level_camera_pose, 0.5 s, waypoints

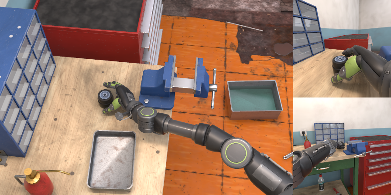R -173 1122 743, -78 60 19, 3 -26 96, 83, tips 16 0 113, 25 99 110, 7 100 114, -12 46 64, -26 44 58. Camera 2057, -2 83 55, 100 3 0
R457781436422560519503474596083t500500500i500500500m500500500r500500500l500500500

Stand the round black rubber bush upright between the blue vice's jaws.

R457781436422560519503474596060t500512500i500489503m500487500
